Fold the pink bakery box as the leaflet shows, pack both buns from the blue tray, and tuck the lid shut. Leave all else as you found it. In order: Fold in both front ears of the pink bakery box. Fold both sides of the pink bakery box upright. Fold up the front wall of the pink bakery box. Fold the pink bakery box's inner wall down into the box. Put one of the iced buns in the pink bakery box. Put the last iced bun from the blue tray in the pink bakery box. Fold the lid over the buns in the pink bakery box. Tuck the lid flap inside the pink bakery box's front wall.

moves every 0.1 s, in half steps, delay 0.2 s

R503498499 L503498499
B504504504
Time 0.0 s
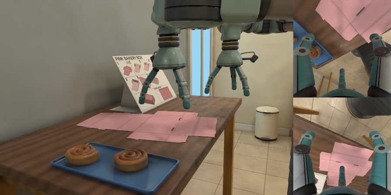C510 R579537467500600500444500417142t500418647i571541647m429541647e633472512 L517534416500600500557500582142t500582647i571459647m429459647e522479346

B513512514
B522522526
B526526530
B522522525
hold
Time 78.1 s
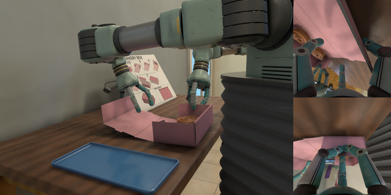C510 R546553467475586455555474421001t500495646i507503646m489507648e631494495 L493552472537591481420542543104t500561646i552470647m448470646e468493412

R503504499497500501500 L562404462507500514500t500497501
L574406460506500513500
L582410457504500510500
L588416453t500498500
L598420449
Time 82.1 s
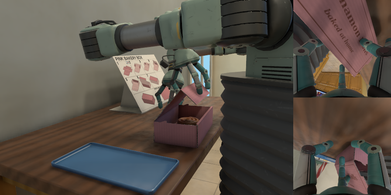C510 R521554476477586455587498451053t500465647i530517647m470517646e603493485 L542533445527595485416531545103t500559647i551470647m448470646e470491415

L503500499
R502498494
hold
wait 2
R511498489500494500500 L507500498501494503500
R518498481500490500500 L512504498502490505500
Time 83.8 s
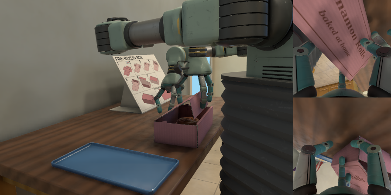C510 R521556468479587455590500456053t500465647i530516646m470517646e603495484 L543542445498600501410498543104t500559647i552470646m448469646e478488426

L508510497i499501500m500502500
Ri499503500 Lt500499500
hold
Ri499504500
hold
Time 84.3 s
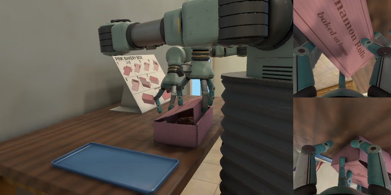C510 R521556468479587455590500457053t500465647i530516646m470517646e603495484 L544545444496600502410495543104t500561646i552470647m448470647e479489428

Lt500498501
R503498497500500500500 L505502498t500503501i504498500m496499500
R501498498 L512502496t500504501i505498500m495499500
R501498498500498500500 L517504494498500495500t500508500i509496500m491497500
R498498499 L522504489497500492500t500508500i508496500m492497500
L522502489494500487500t500506500i505497500
L517502490493500484500t500503500i500499500m500499500
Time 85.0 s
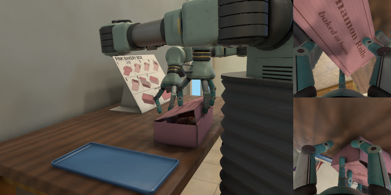C510 R521556468479587455590500457053t500465647i530517646m470517646e603495484 L545545444496600502410495543115t500565647i557468647m443468647e480489428

L511502494492500482500
Ri499501501 L506502496490500481500t500498500m502500500
R502494505i500499500 L501502498491500484500t500496500i499501500
R498490516 L495502502493500486500t500494501
R502478539i500498500 L490504504t500492502
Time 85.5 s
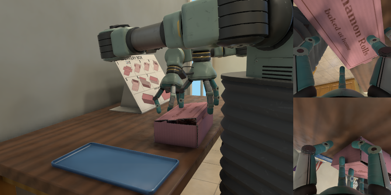C510 R520556468479587455591499458054t500465647i530520647m470517646e602494484 L548546443504600498410505543127t500575646i560465647m440466647e479493426

R511464565 L487504506t500491502
R518462569 L488502504t500491502
R517470550 L496498500497500497500t500492501
hold
L501498496498500499500
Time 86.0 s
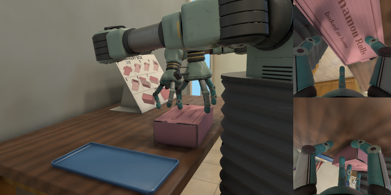C510 R521552476479587455590499457053t500465647i530518647m470517646e601491483 L546546444509600496410509543122t500569646i560466647m440466647e476494423

hold
R503496499
Lt500499501
Lt500500501
R506492500500502500500 Lt500501501
R520472521498510495500 L503496499t500501500
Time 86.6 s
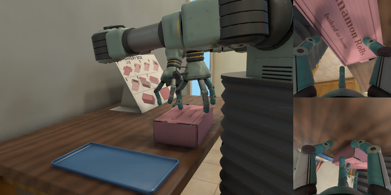C510 R522550479479587455591499457053t500465647i530518647m470517646e601490483 L545545444509600496410510543119t500565647i560466647m440466647e475494423

R535448542495518491500 L502492501t500502500
R547426560494526487500 L502482501
R554418564493528486500 L500472500501500498500
R566420556495528485500 L498454499504500500500t500501499
R578426548494526487500 L492436499509500499500t500501499
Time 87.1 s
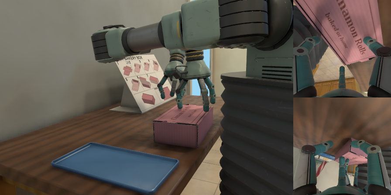C510 R527543486479587455586494449053t500465647i530518647m470517646e604486485 L545544444509599495410510543121t500567647i559466647m440466647e475493423

R587428537494526487500 L480416496512500503500
R587430530494524487500 L469402492516500504500
R565448520496518490500 L459398488516500504500
R540470507 L457408485514498501500
R515488500 L466436489
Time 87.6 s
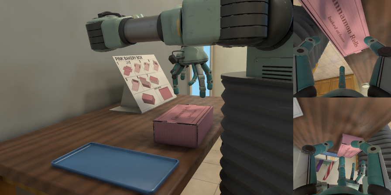C510 R541528495479587455574485435053t500465647i530518647m470517646e617476491 L542530444508600502410506543121t500569647i559466647m440466647e473485420

L480464492504500500500
hold
hold
hold
L504498500
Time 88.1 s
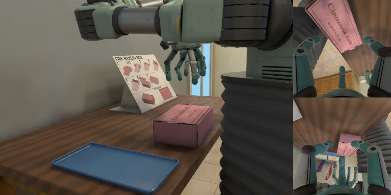C510 R544526496479587455572482433053t500465647i530518647m470517646e621474492 L536520442508599508410504543121t500569647i559466647m440466647e468477412

R503498497
hold
R503498497
hold
L503498499
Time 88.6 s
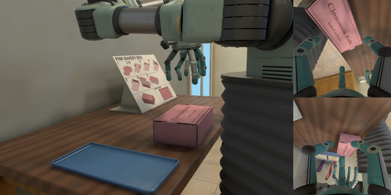C510 R544526496479587455572483433053t500465647i530518647m470517646e621474492 L536520443508599508410504543121t500569647i559466647m440466647e469477413

R503498497
L503498499
hold
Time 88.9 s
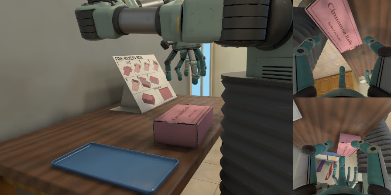C510 R544526496479587455572483433053t500465647i530518647m470517646e621474492 L536520443508599508410504543121t500569647i559466647m440466647e469477413

hold
hold
hold
hold
hold
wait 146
done
